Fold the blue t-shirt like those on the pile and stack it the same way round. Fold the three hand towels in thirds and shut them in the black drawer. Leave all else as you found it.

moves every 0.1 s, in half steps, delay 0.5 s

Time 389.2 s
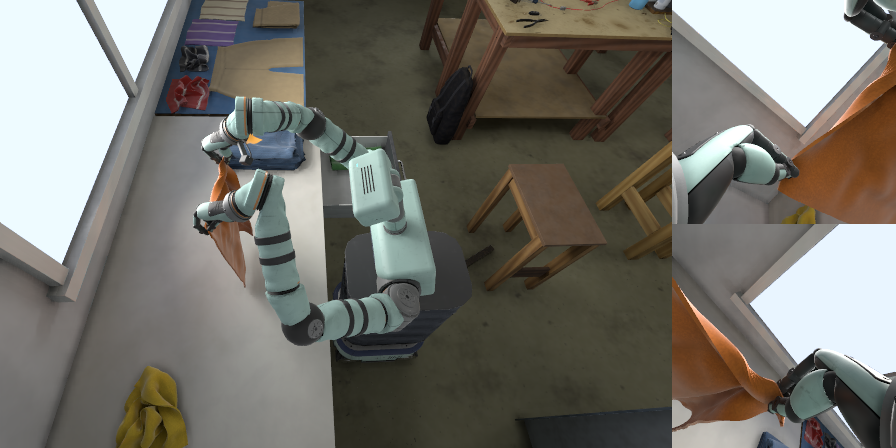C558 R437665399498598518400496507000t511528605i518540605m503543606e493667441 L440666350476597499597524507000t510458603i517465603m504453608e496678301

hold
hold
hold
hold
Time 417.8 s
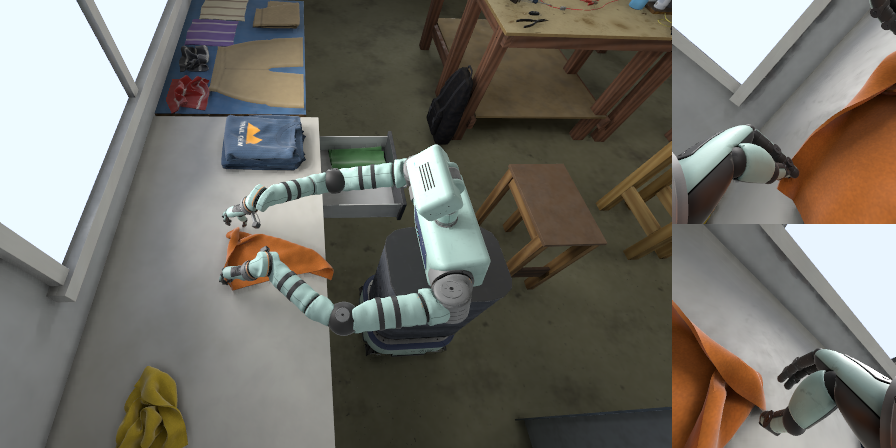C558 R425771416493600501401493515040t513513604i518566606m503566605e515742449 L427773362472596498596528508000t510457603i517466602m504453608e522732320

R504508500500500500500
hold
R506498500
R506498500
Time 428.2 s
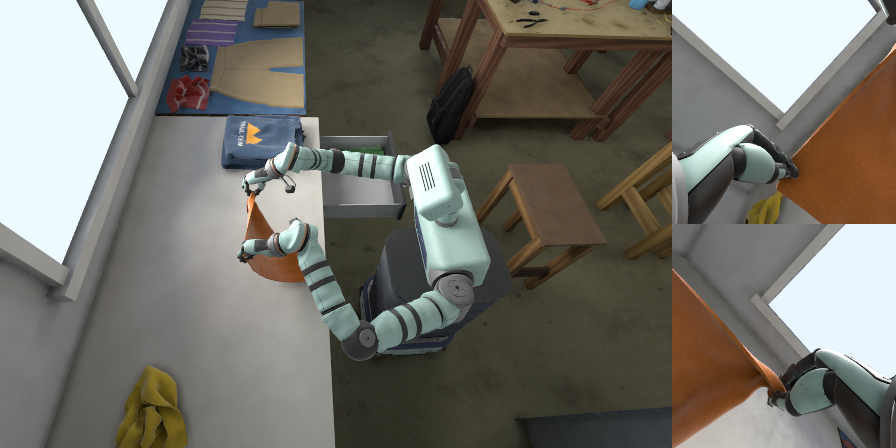C558 R448718415475597498404475491000t515533605i518545605m504544606e514729464 L453717357464593498593536507000t510457603i517466602m504453608e530703299

R536438499500500502500 L534440499
R534438497500500502500 L534442497
R534438497500500502500 L534440495
R534440497500500504500 L533440492500500502500
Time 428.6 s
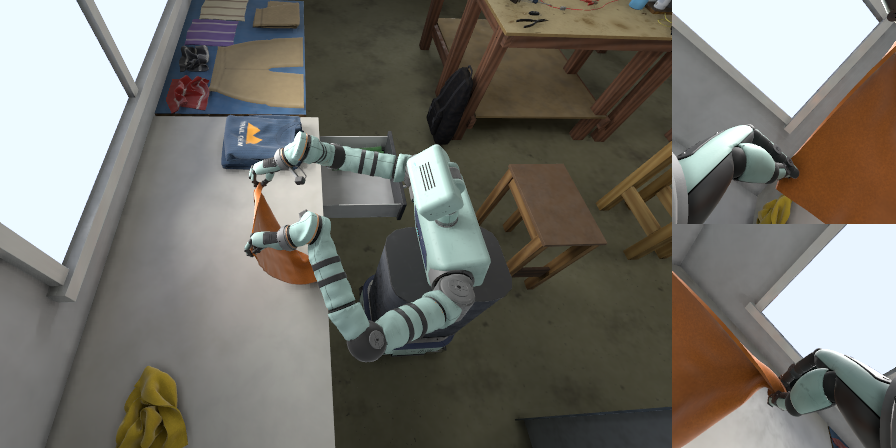C558 R455705414472596498404472492000t515533605i518545605m504544606e513721463 L460704356463593497593537507000t510457603i517466602m504453608e533696297

R534442497e512448507 L533442494
R532444496500500502500e514446505 L533444494
R532444496e516448503 L533446492
R532446498500500502500e518448505 L531448492500498502500
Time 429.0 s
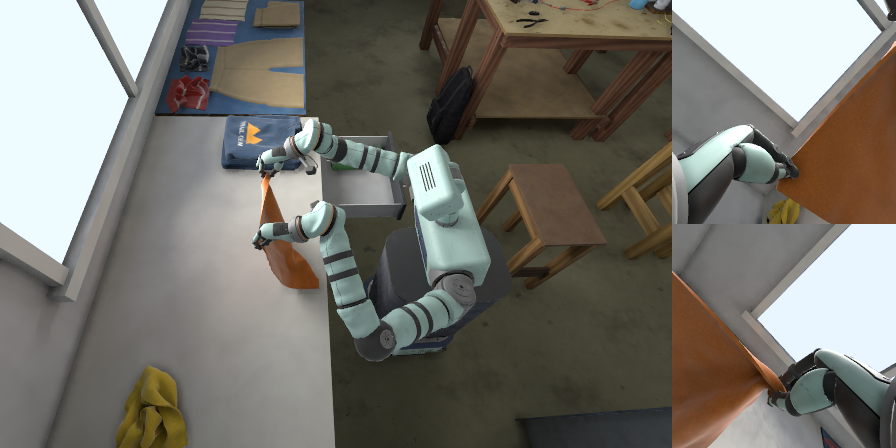C558 R463692413471596498405471492000t515533605i518545605m504544606e514711462 L467691355462592498592538507000t510457603i517466602m504453608e536689296

R530450498e516458503 L531450494e504492504
R528452498498498502500e514464497 L528450496e512478507
R528454496498498504500e516466501 L524454496
R528456496e518464501 L524458496
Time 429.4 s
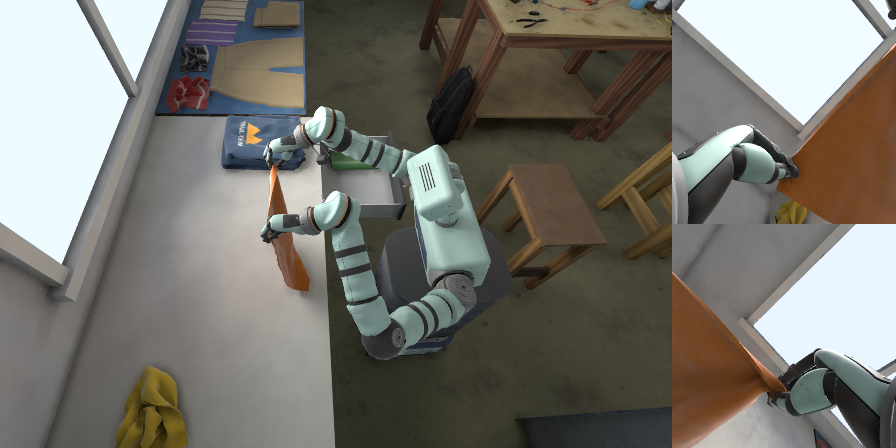C558 R470678412469595498405469492000t515534605i518545605m504544606e518696463 L475678354461592498592539507000t510457603i517466602m504453608e541681296

R526460498 L524462496498500502500
R518476499 L516476497
hold
hold
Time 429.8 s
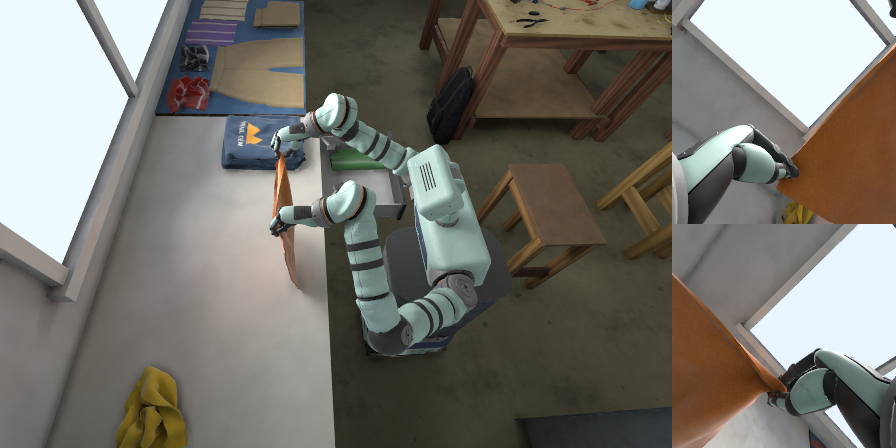C558 R475669411468595498406468492000t515534605i518545605m504544606e521688464 L480668352461592497592539508000t510457603i517466602m504453608e543677297

hold
hold
L506494500
hold
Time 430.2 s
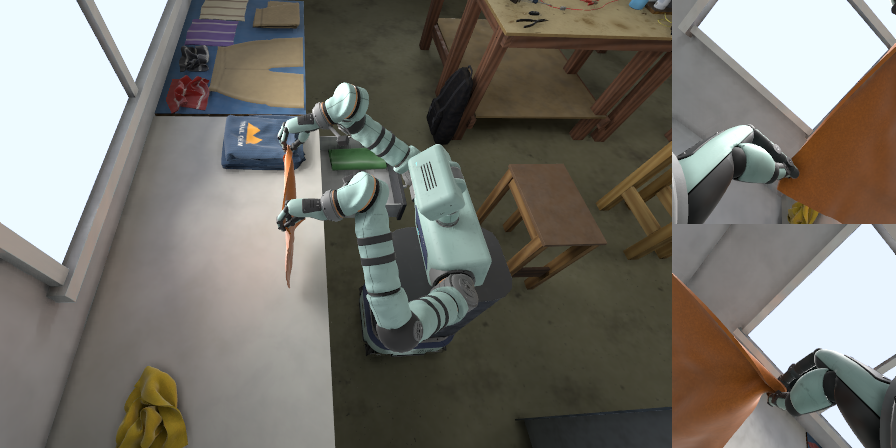C558 R480662410467594497406467492000t515534605i518545605m504544606e524681464 L484661351460592497591540507000t510457603i517466602m504453608e546673298

hold
hold
hold
hold
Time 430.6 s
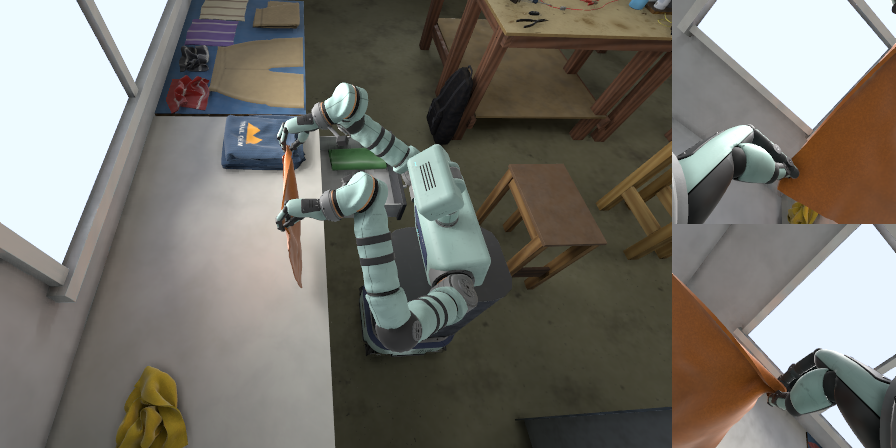C558 R479662410467594497406467492000t515534605i518545605m504544606e524681464 L484662351460592497591540507000t510457603i517466602m504453608e546673298

hold
hold
hold
hold
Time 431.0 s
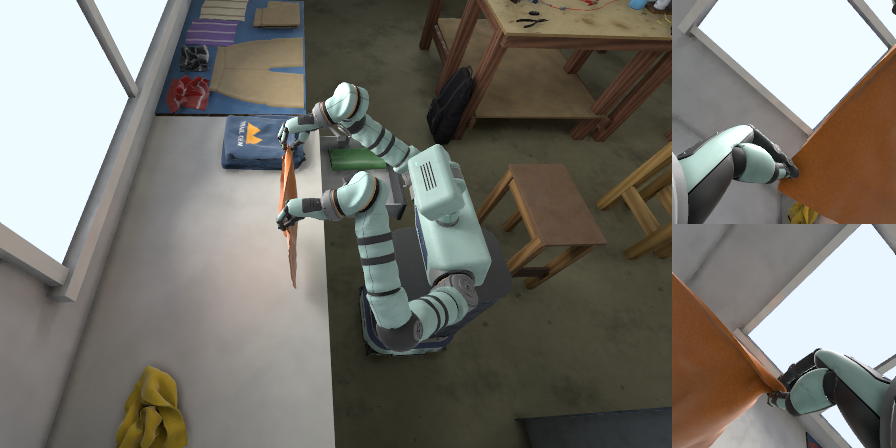C558 R480662410467594497406467492000t515534605i518545605m504544606e524681464 L484661352460592497591540507000t510457603i517466602m504453608e546673298

hold
hold
hold
hold
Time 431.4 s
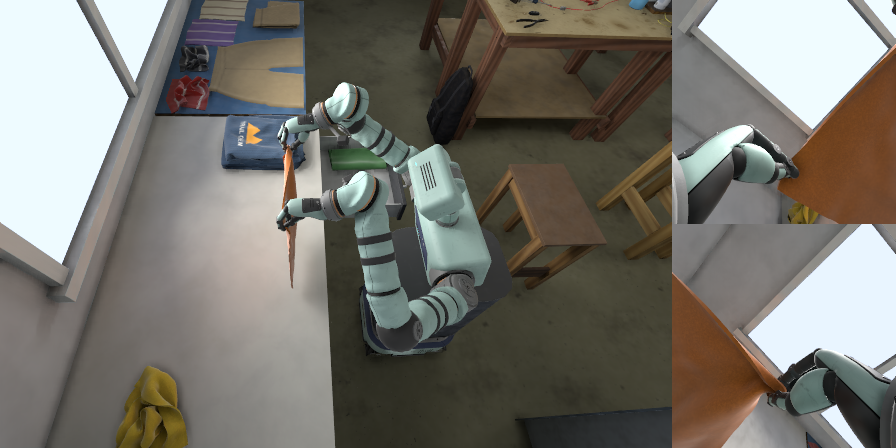C558 R480662410467594497406467492000t515534605i518545605m504544606e524681464 L484661352460592497591540507000t510457603i517466602m504453608e546673298

hold
hold
hold
hold
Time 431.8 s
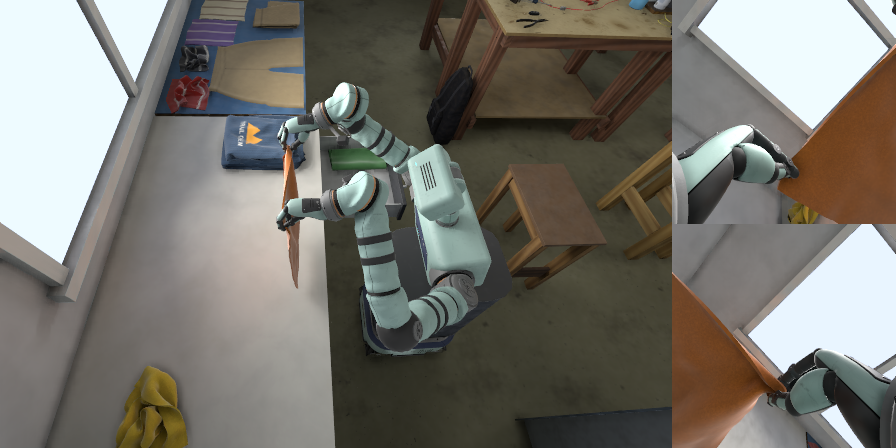C558 R480662410467594497406467492000t515534605i518545605m504544606e524681464 L484661351460592497591540507000t510457603i517466602m504453608e546673298

hold
hold
hold
hold
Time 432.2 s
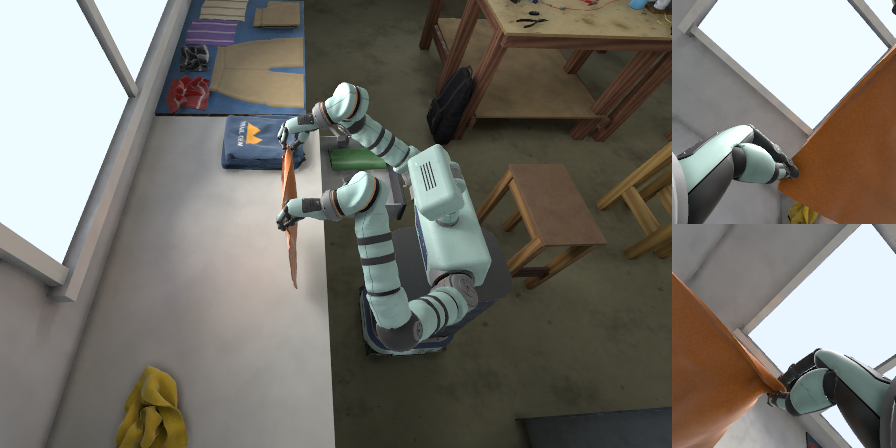C558 R480662410467594497406467492000t515534605i518545605m504544606e524681464 L484661352460592497591540507000t510457603i517466602m504453608e546673298

hold
hold
hold
hold
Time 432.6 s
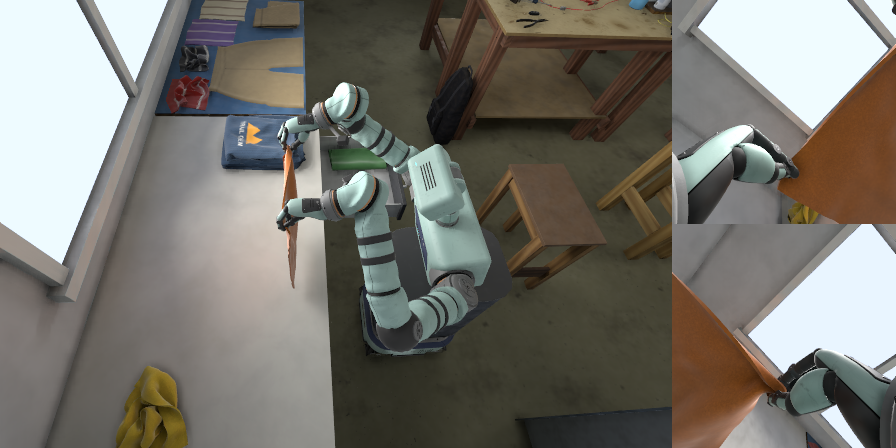C558 R480662410467594497406467492000t515534605i518545605m504544606e524681464 L484661352460592497591540507000t510457603i517466602m504453608e546673298

hold
hold
hold
hold
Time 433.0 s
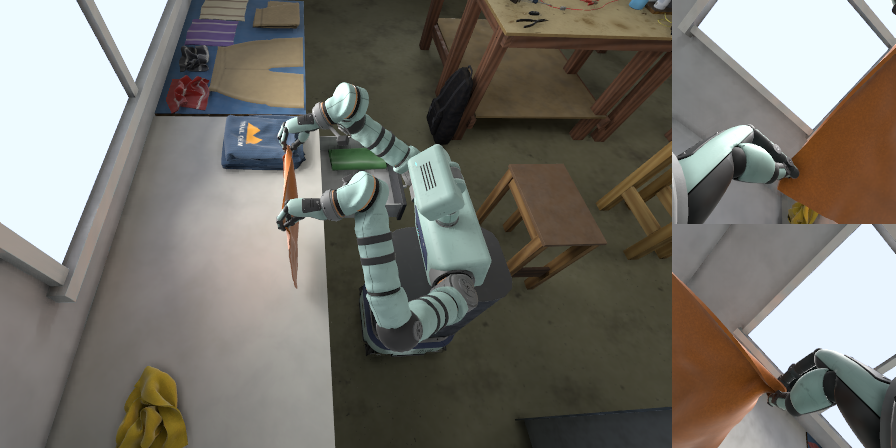C558 R480662410467594497406467492000t515534605i518545605m504544606e524681464 L484661352460592497591540507000t510457603i517466602m504453608e546673298

hold
hold
hold
hold
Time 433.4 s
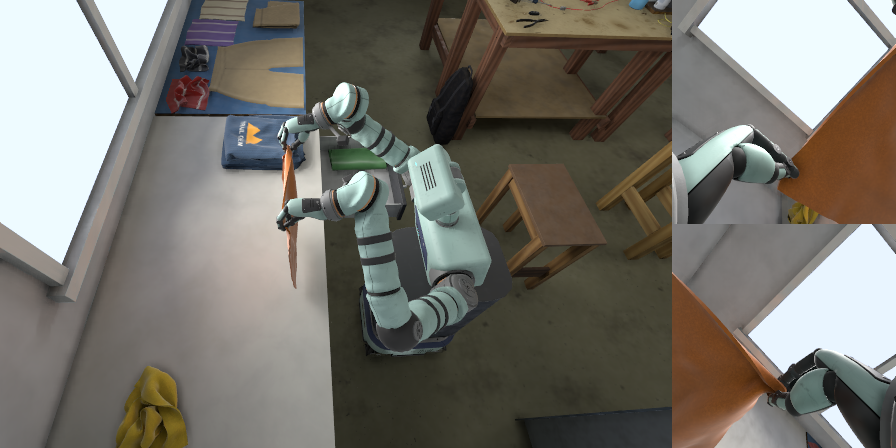C558 R480662410467594497406467492000t515534605i518545605m504544606e524681464 L484661352460592497591540507000t510457603i517466602m504453608e546673298

hold
hold
hold
hold
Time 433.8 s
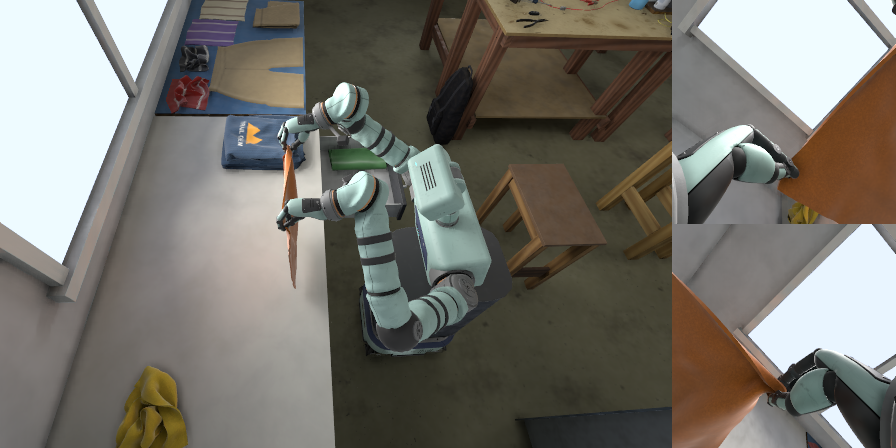C558 R480662410467594497406467492000t515534605i518545605m504544606e524681464 L484661352460592497591540507000t510457603i517466602m504453608e546673298

R522498500 L522498500
R542498497 L542498499502500498500
R552496498500500502500 L552496500
R552496500 L554496498500500496500
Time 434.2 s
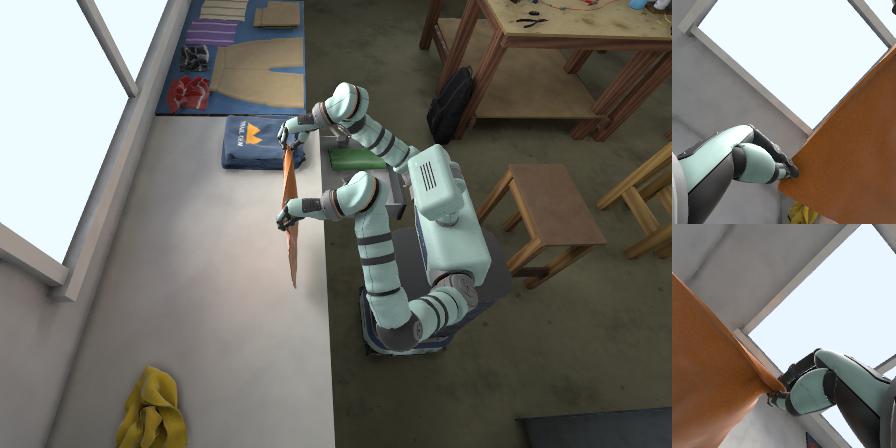C558 R480662410467594497406467492000t515534605i518545605m504544606e524681464 L484661352460592497591540507000t510457603i517466602m504453608e546673298

R550500500e526476524 L552498498
R550502500 L550500498500500496500
R548500502 L550500500500500496500
R550498502 L550498500500502496500
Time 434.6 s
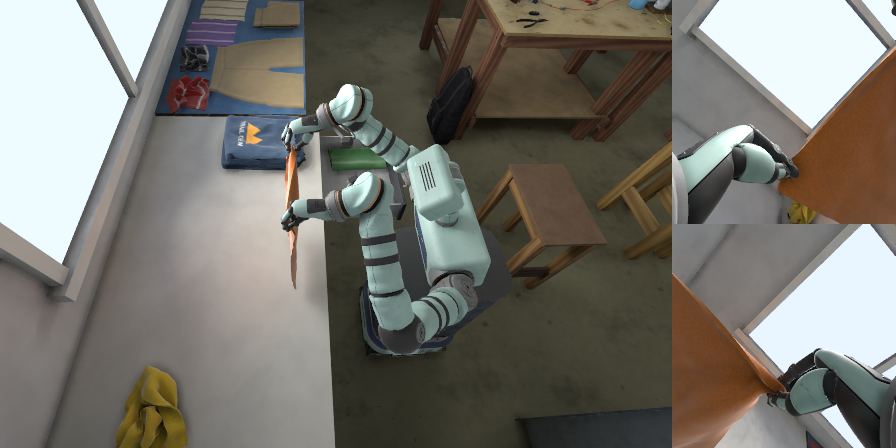C558 R483662410466594497406466492000t515534605i518545605m504544606e526679466 L488662351460592497591540508000t510457603i517466602m504453608e548672296

R552502502 L552498500500502494500
R554504502 L552500500500500494500
R554504504502502498500 L552502502500500494500
R552506504502502496500 L552506504500500494500
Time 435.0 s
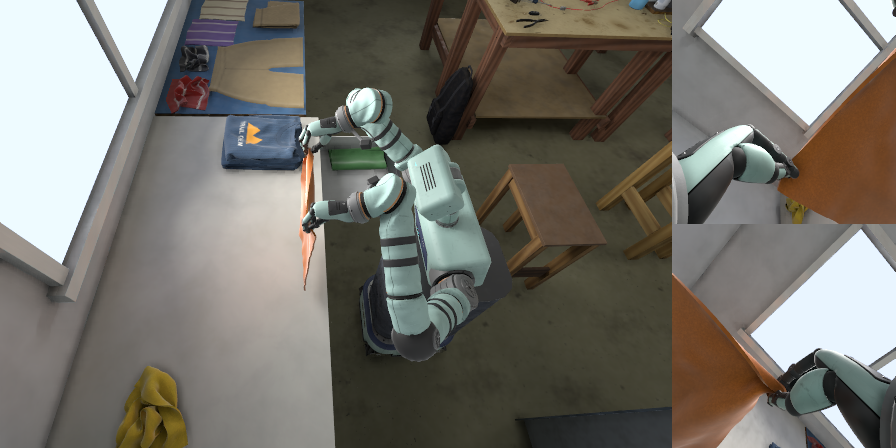C558 R494663410466594497406465492000t515534605i518545605m504543605e532674472 L499662351462593498592538508000t510457603i517466602m504453608e553670293

R554516504501500490500e519488513 L552516506501500490500
R556526506501500486500e517492515 L552524506501500488500
R542534505501500488500 L540534503501500486500
R526540502501500488500 L526540502501500486500
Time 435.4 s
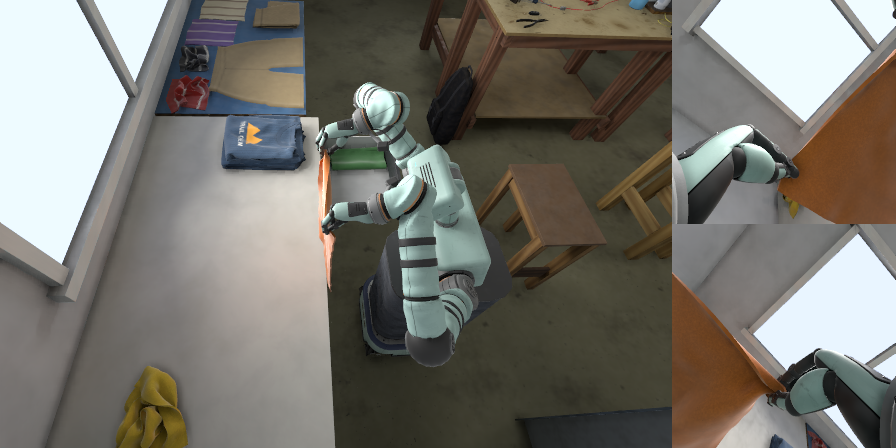C558 R505664410465594497407465492000t515534605i518545605m504543605e538670476 L510662351465594498593535507000t510457603i517466602m504453608e560667290

R510546499501500490500 L512546499501500490500
R502552498501500492500 L504554498500500494500i498516490
R500558500500500494500 L500560500500500494500e485524487
R500562502498500494500 L502562500500500494500e483526487
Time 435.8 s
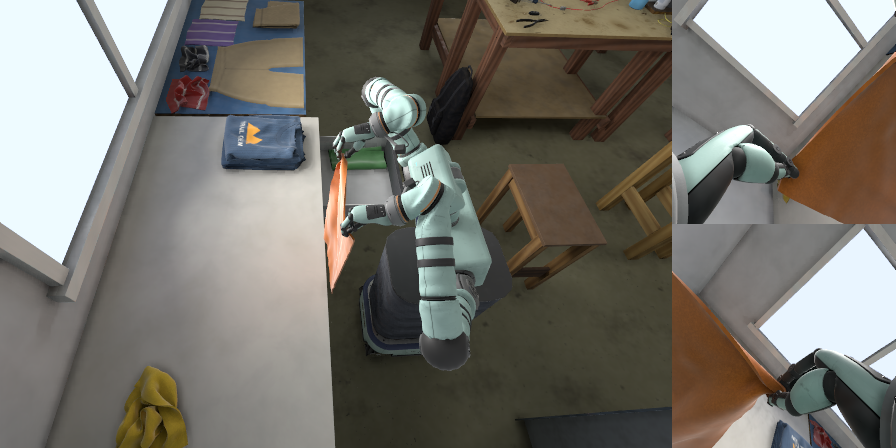C558 R517668411471596499405471492000t515534605i518545605m504543605e544666479 L521667352471596499595529507000t510457603i517466602m504453608e566664288

R500562502498500494500 L502562500500500494500
R502560502500500494500 L502558500500500494500
R502556502e477530506 L500554500
R496552500 L496550500
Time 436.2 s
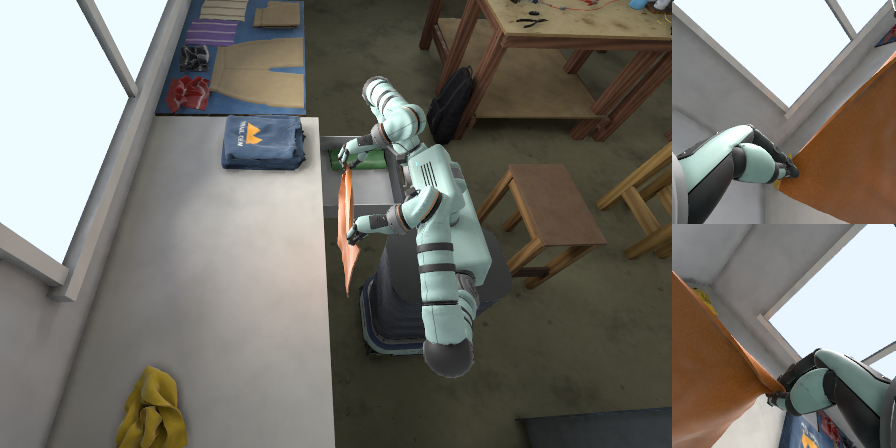C558 R520679411477597499403477492000t515534605i518545605m504543605e543668482 L525678352477597499597523508000t510457603i517466602m504453608e566667285

R482548499500500502500 L482546499500500502500
R468542498500500504500 L470542498
R454540499500500504500 L458540497500500504500
R446540498500500504500 L448538496500500506500
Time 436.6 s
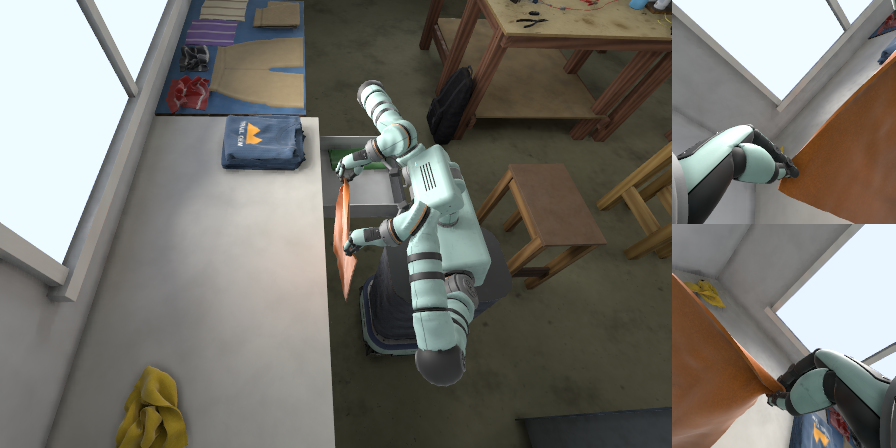C558 R520695411482598499402481492000t515534605i518545605m504543605e539675485 L524694352482598499598518508000t510457603i517465603m504453608e563672281

R440540498500500504500 L442536496
R438538499500500506500e466566501 L440536496500500504500
R442536498e468566498 L442536496500500506500e480524499
R446534496500500504500 L446536494500500506500e470544498
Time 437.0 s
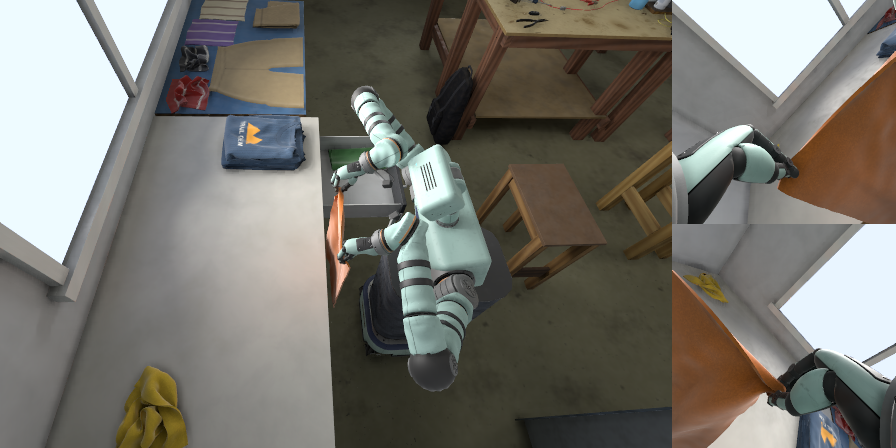C558 R514706410480598499402480492000t515534605i518545605m504543605e533682485 L519704352481598499598519508000t510457603i517465603m504453608e559678280

R450532496500500506500 L450534494
R450534496 L448534494500500504500
R448534494 L446532496
R446534496 L446534496
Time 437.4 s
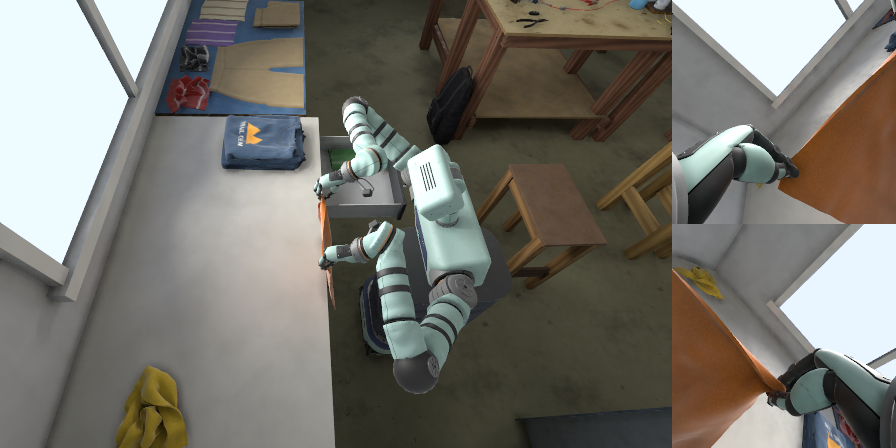C558 R500716410477597499403477492000t515534605i518545605m504543605e527695485 L506713351478598499597522508000t510457603i517465603m504453608e553684280

R448532498500500504500e483568489 L448534496
R448530498 L448534496500500504500
R448530498 L446532496
R448528496 L446530496
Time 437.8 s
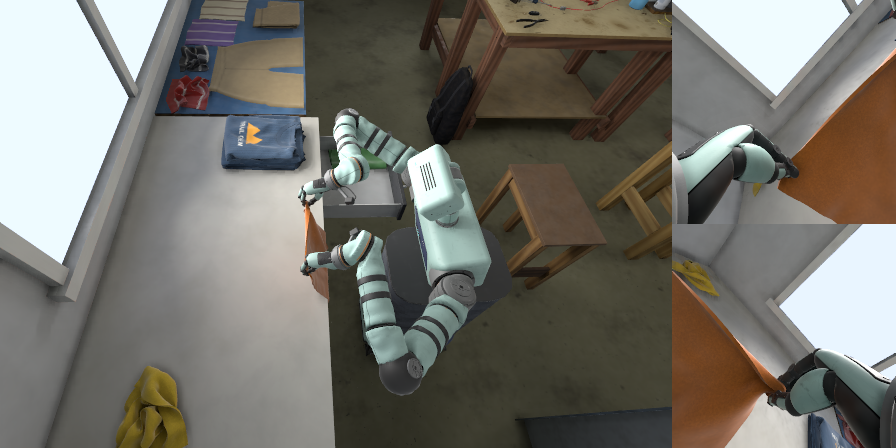C558 R488724409476597499403476492000t515534605i518545605m504543605e523705484 L494722350476597499597524507000t510457603i517465603m504453608e547693280

R448526496498500504500 L446528494500500504500
R448526496 L446528494
R450524496500500504500 L448526496
R450526498 L450526496
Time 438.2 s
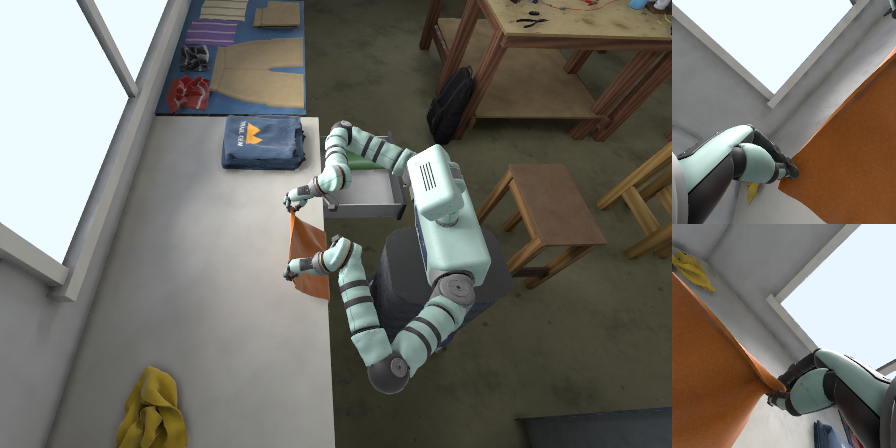C558 R476732408475597499404475493000t515534605i518545605m504543605e520717481 L482730349475597499597525507000t510457603i517465603m504453608e542701282

R450526498 L450526496500500504500
R450526496500500504500 L448526496
R450524496 L448524494502500504500
R450524496 L450524494
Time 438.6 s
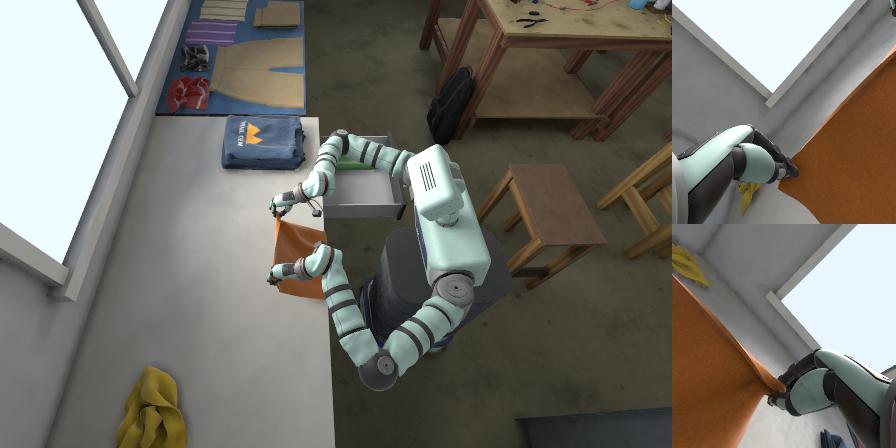C558 R466738407474596498404474493000t515534605i518545605m504543605e519722479 L471736348474597499596526507000t510457603i517465603m504453608e539706284

R450522496498500504500 L452522496500498504500
R452520496 L452520496
R454518499500498504500 L452520496500500504500
R454518499 L452518496
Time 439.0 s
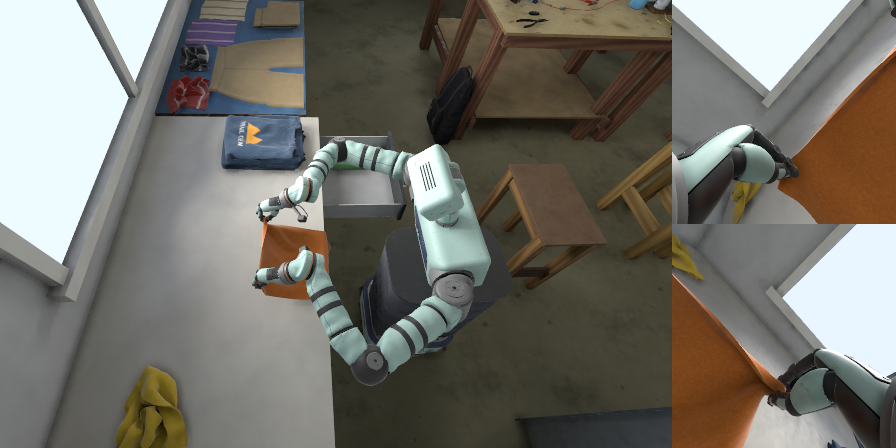C558 R453745406472596499404472493000t515534605i518545605m504543605e517728474 L458744347473596499596527507000t510457603i517465603m504453608e534713288

R452516496500500504500 L452518496500500504500
R452514496 L452516496
R454514495500500504500 L454514495500500504500e483510535
R456514497 L456512495
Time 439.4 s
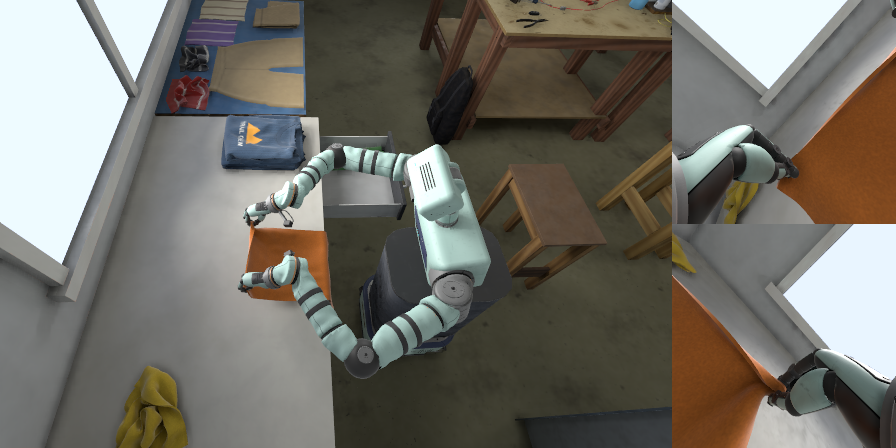C558 R443750405471596498404471493000t515534605i518545605m504543605e516731470 L448749347472596499596528508000t510457603i517465603m504453608e532717292

R458512499498500506500 L458508495500500506500
R458510501 L458508495
R460508499500500504500 L458508495
R460506499 L458506495500498504500
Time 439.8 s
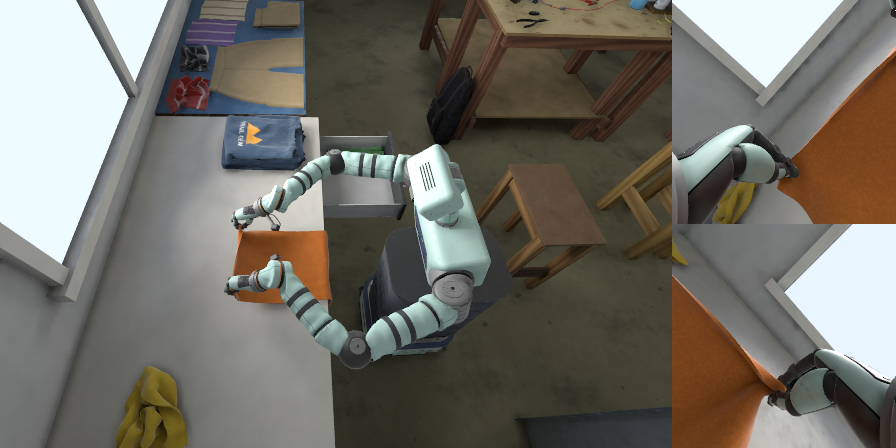C558 R432755405470595498405470492000t515534605i518545605m504543605e515732464 L437754346471596499595529507000t510457603i517465603m504453608e528721298

R460504497500500504500 L460506495
R464504497 L464504495500500504500
R480498499500502504500 L480500499500500504500
L496494500
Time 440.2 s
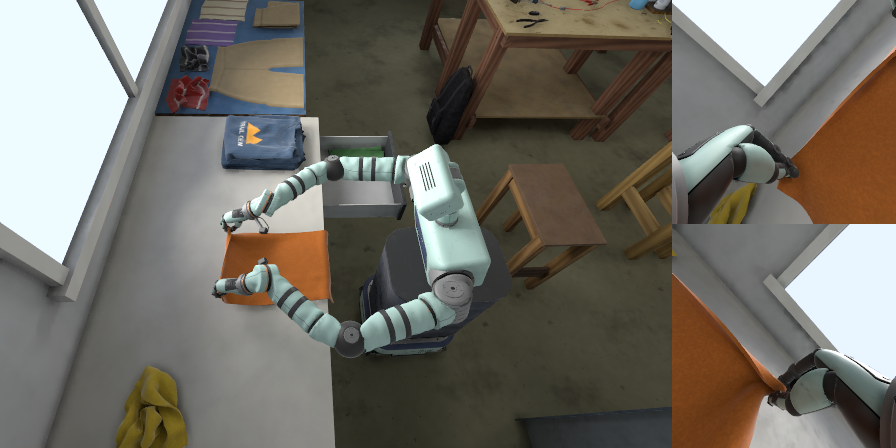C558 R422759404468595498405468492000t515534605i518545605m504543605e513732457 L427758345469595499595531507000t510457603i517465603m504453608e525723305

R504494502500500502500
R506494502
hold
hold
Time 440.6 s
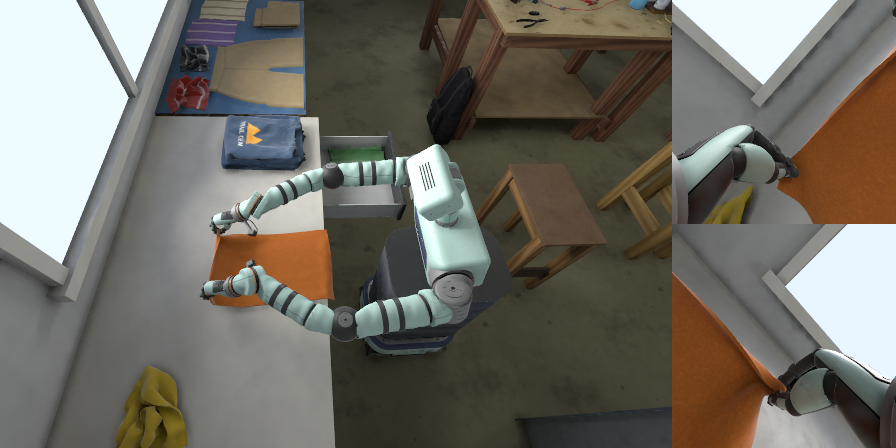C558 R412762403467594498406467492000t515534605i518545605m504543605e513730445 L417761344467595498594533507000t510457603i517465602m504453608e522725316

hold
hold
R508496503
L508496501
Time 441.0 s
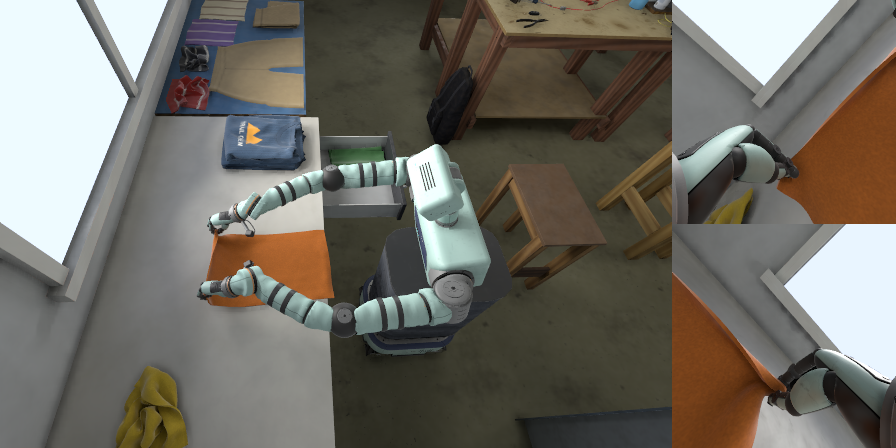C558 R411762403466594498406466493000t515534605i518545605m504543605e513730444 L416760344466594498594534507000t510457603i517465602m503453608e522725317

R508496503
L506496498
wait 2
B501500500
B509500500
